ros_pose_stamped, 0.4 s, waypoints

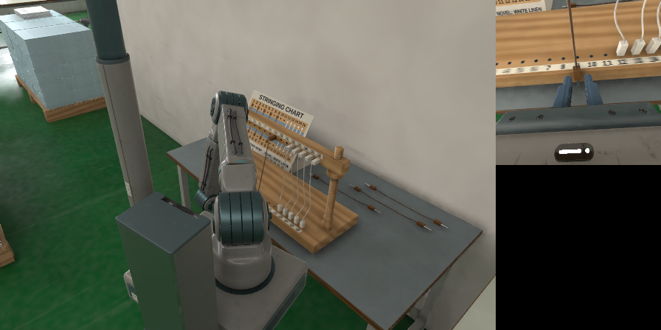R 472 275 76, 83 -21 -51, -24 -97 0, 20. Base. Camera -416 -369 977, 67 49 -55, 59 -81 0
pose: {position: {x: 0.4721, y: 0.2750, z: 0.0763}, orientation: {x: 0.863, y: -0.106, z: 0.490, w: 0.060}}
gripper: {position: 0.0200}
base: {forward: 0.0000, left: 0.0000, turn_left: 0.000}

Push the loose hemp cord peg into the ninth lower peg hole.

pose: {position: {x: 0.4714, y: 0.2750, z: 0.0736}, orientation: {x: 0.863, y: -0.106, z: 0.491, w: 0.061}}
base: {forward: -0.0001, left: 0.0000, turn_left: -0.001}
